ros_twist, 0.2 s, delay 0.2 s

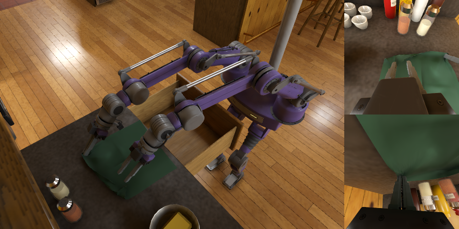R 846 -199 279, 69 -1 -73, 20 96 17, 2. L 789 8 323, 68 -10 -72, 7 -98 19, 28. Camera 919 422 1149, -42 -49 -77, -77 64 1

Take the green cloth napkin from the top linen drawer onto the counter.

right_twist: {linear: {x: 0.000, y: 0.000, z: 0.000}, angular: {x: 0.00, y: 0.00, z: 0.00}}
right_gripper: {position: 0.000}
left_twist: {linear: {x: -0.040, y: -0.032, z: 0.000}, angular: {x: 0.28, y: -0.27, z: -0.27}}
left_gripper: {position: 0.028}
